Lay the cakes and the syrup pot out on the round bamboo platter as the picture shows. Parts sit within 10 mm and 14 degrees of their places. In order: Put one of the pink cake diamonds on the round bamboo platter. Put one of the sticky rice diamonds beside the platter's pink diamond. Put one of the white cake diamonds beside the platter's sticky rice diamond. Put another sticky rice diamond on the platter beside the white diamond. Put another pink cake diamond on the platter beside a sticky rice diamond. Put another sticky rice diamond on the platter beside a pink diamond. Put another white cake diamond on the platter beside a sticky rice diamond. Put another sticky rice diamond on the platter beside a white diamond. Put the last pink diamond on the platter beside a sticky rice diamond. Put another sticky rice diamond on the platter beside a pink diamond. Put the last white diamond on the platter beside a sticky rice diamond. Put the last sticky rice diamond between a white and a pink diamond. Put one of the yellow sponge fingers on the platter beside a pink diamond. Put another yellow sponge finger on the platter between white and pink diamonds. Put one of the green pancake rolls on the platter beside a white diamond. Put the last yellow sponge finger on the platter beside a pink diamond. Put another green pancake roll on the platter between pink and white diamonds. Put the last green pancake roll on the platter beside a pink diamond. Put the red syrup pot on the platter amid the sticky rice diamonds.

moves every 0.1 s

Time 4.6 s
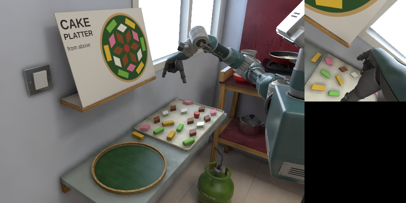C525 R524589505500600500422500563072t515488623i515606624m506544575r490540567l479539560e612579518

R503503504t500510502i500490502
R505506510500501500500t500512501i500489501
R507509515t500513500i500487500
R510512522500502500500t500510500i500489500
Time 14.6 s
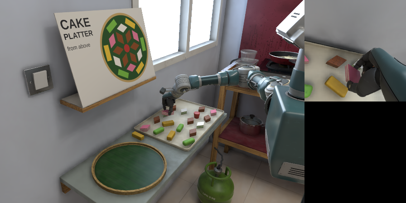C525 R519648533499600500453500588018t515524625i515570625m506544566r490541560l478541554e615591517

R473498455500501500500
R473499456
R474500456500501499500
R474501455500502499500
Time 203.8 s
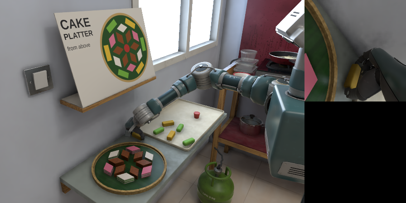C525 R481663496526591533421500562041t515509624i515586626m506544572r490540564l479539558e558583497

Rt501507500i501492500m500500497r500500497l501500497
Rm500500497r500500497
R501498498m500500497r500500497l500500498
R501495498t500507500i500493500m500500497r500500497l500500498
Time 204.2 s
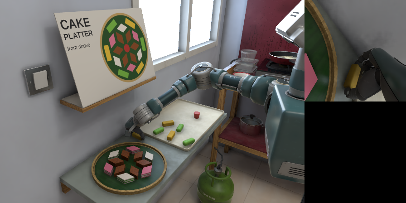C525 R481663496526591533421500562040t515509624i516586626m506544569r490540561l479539555e558583497

R501490499
R501486499m500500497r500501498l500501498
R500485498500499500500
R499487496
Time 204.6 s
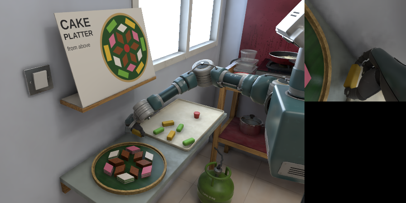C525 R481658496526591533421500561040t515510624i515586625m506544566r490541559l479540553e559581498

R498489494500497500500m500501499r499501499l500501499
R496492491500494500500
R495494489500491500500
R495496488500488500500
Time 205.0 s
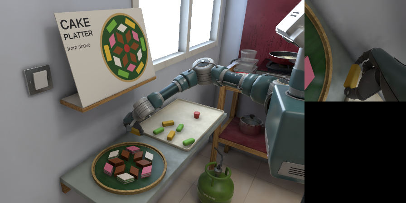C525 R479654492522591536415500552041t515510624i515586625m506545565r490541558l478541552e559579498

R495497487500485500500
R494497487500484500500
R493497487500483501500
R494498487500482501500
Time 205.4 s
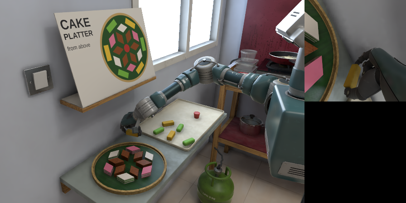C525 R476653487512591540405500530041t515510624i515586625m506545565r490541558l478541552e560577499

R495499487500482500500
R495498487500482500500
R495499487500482500500
R495499488500483501500
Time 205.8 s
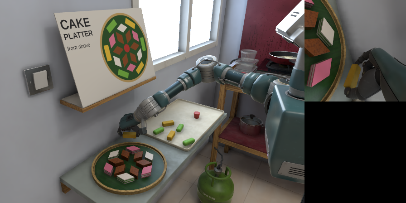C525 R473653482502591542400500503041t515510624i515586625m506545565r490541558l478541552e563577501

R495500488500483501500
R495499487500482500500
R495499487500482500500
R495500487500483500500
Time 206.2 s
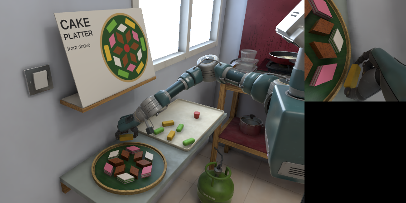C525 R470653477490591541403500477041t515510624i515586625m506545565r490541558l478541552e564576502

R494501487500485500500
R493500488500486500500
R493501488500489501500
R494502488499492501500
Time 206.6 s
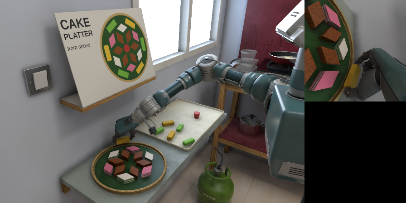C525 R467654473483590539408500461041t515510624i515586625m506545565r490541558l478541552e563576501

R496504489499495500500
R497504492500498500500
hold
R500500498
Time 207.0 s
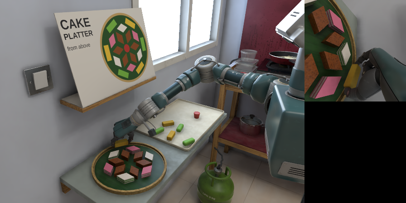C525 R466655469481591538410499457041t515510624i515586625m506545565r490541558l478541552e561577500

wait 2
R501500499
R501501499
R501503499
R500505499
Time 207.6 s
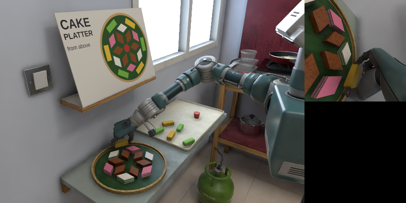C525 R466656470481591538410499457041t515510624i515586625m506545565r490541558l478541552e561577500

R500508498500501499500
R500509498
R501508498
R501506499
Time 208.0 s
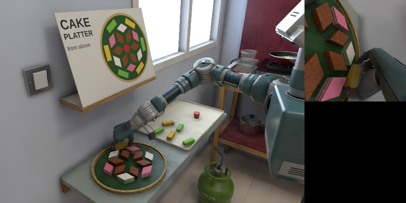C525 R466660469482591538409500458041t515510624i515586625m506545565r490541558l478541552e560579499

R501504499
hold
hold
R501500498
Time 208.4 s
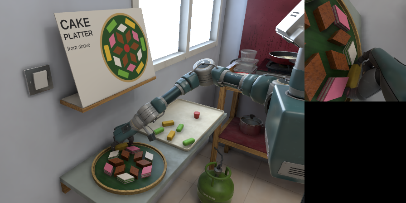C525 R466661469482591538409500458041t515510624i515586625m506545565r490541558l478541552e560580499

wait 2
R500499499t500505500i501495500r500501500
Rt500502500i500498500
Rt500499500i500501500r500499500
Rt500499500i500501500r500499500
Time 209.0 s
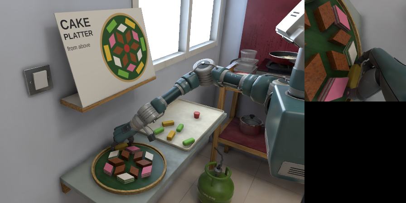C525 R466661469482591538409500458042t515508624i515587625m506545565r490541558l478541552e560580499

Rt500498500i500502500
Rt500497500i500502500
Rt500496500i500503500
Rm500499503r500500502l500500502
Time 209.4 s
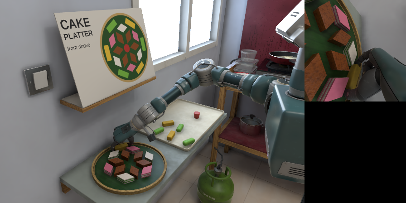C525 R466661469482591538409500458047t515505625i515590625m506545565r490541558l478541552e560580499

Rt500497500m500499505r500499504l500499504
Rm500499507l500499503
Rm500500506
Rr500500502l500500502
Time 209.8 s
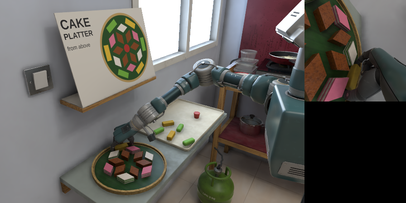C525 R466661469482591538409500458049t515503625i515590625m506543573r490540562l478540556e560580499

Rm500500502r500500502
Rr500500502
Rm500500501r500500502l501500502
R501499499r500500502
R501496499r500500502
R501492498l500499501
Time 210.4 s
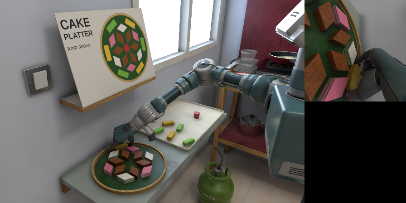C525 R466661469482591538409500458049t515503625i515590625m506544574r490540565l479540559e560580499

R501487498
R502483499
R506482500501501500500
R511486500500503501500
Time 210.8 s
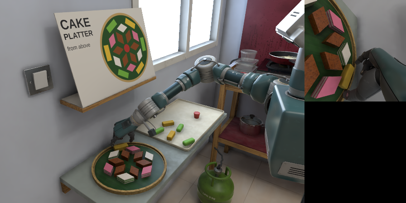C525 R467655469482591538409500458049t515503625i515591625m506544574r490540566l479539560e562576500

R515490501499506501500
R517493502498510502500
R517496503498514502500
R517499503498516502500
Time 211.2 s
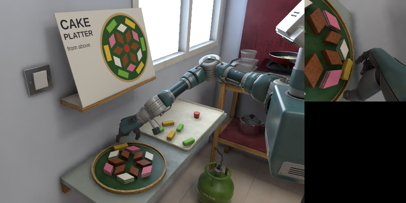C525 R474652471486591538404497471049t515503625i515591625m506544574r490540566l479539560e567577504

R516499503497518503500e506504504
R517499503497519503500e505503503
R517498503497519503500
R516498503497519503500
